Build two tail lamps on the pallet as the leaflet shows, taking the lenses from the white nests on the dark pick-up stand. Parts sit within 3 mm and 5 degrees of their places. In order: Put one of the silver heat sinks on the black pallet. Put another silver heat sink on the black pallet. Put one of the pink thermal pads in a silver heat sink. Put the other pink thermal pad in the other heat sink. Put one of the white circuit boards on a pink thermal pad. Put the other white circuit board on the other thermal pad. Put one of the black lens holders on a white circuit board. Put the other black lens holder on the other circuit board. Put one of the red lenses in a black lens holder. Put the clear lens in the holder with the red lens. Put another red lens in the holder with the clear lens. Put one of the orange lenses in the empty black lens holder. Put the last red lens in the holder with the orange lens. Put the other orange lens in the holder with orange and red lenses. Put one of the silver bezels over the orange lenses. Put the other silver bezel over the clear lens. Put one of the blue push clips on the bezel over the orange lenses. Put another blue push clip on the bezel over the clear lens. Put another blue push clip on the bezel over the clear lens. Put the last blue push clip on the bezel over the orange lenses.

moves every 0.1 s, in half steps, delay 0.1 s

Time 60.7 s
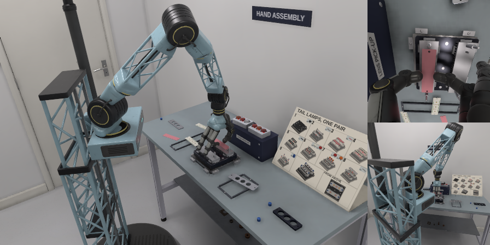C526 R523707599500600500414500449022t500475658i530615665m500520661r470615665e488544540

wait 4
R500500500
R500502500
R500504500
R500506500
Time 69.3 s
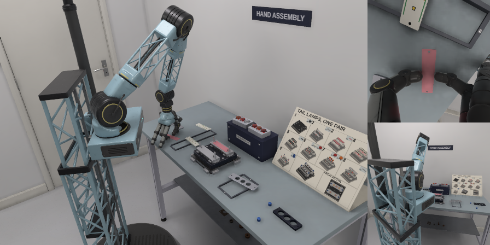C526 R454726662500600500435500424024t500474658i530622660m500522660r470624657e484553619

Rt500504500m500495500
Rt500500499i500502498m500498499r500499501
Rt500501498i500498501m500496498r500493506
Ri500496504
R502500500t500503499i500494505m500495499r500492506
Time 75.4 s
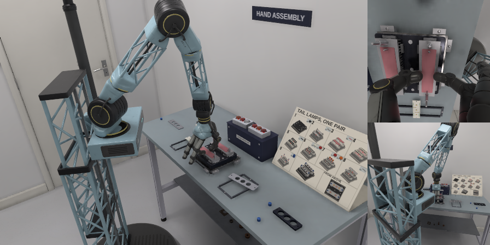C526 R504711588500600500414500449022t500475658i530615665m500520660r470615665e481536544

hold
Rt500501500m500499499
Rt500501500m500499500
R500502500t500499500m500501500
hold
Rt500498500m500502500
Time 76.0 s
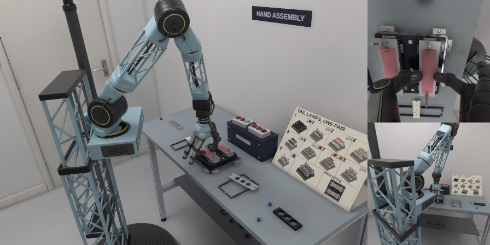C526 R504711588500600500414500449022t500475658i530615665m500520660r470615665e482536545

R500500500t500497500m500503500
Rt500493500m500507500r500501500
Ri500505496m500508500r500505496
Ri500507495m500505500r500506495
Ri500508494
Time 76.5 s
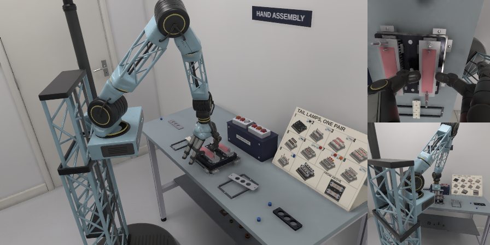C526 R504711588500600500414500449030t500470658i530615664m500524660r470616664e482536545

Rt500501500i500505496r500508493
Rt500502500r500505496
Ri500502499r500505496
hold
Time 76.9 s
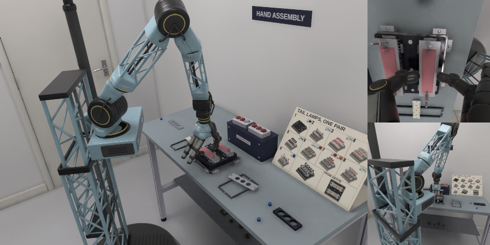C526 R504711588500600500414500449036t500469658i530623658m500528660r470622660e482536545

Rt500501500
R500496500t500498500m500502500r500502498
R500488500i500501499
R500476500
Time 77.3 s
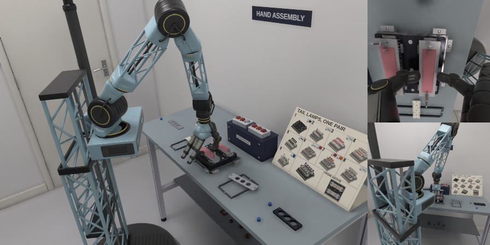C526 R504711588500600500414500449035t500469658i530624658m500528660r470623659e481536545

R500460502r500503497
R499452512
R499452528
R501464550500498502500
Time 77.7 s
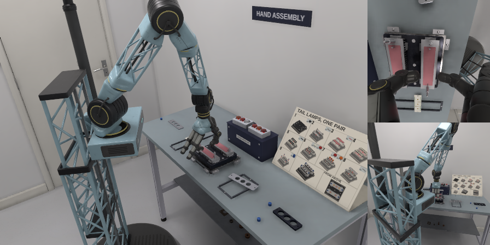C526 R504703589501600500414500449038t500468658i530623658m500530660r470623659e475531542

R502480574
R501496592502496500500
R501506602502494500500
R501512604500494500500
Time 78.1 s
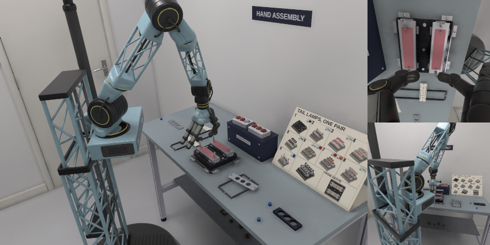C526 R504698603500600500415500448038t500468658i530623658m500530660r470622659e476531548

R503516604500496500500
R501518604500496500500
R501518604502496500500
R501518604502494500500
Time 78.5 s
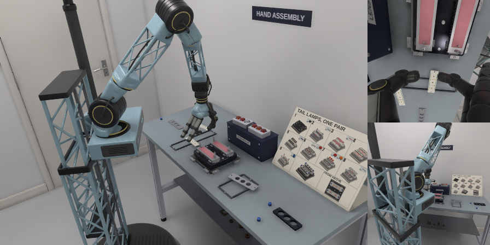C526 R504701626500600499417499445038t500468658i530623658m500530660r470622659e485537563

R501518604
R501518604502496498500
R501518604502496498500
R503518602500496500500
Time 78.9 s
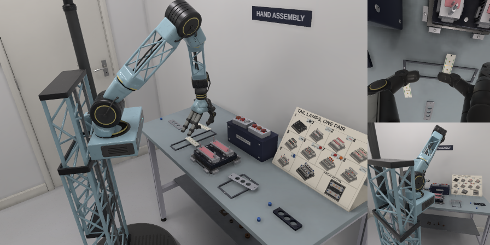C526 R504705648500600500419499442038t500468658i530623658m500530660r470622659e492545578

R503518602500494500500
R501520600502494498500
R499522596502496498500
R500524582
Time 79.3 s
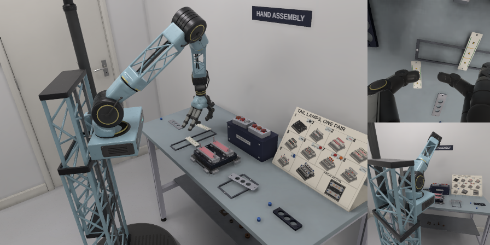C526 R504710671499600499421499439038t500468658i530623658m500530660r470622659e497554593

R503524562502498498500
R502520538
R499514518502498500500
R500508506
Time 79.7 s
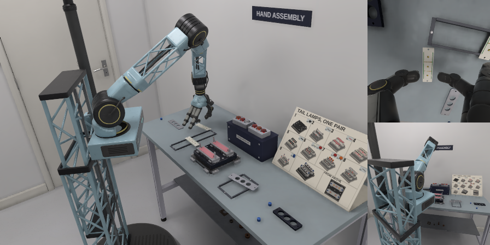C526 R504715685500600500422500438038t500468658i530623658m500530660r470622659e499562604

hold
hold
hold
hold
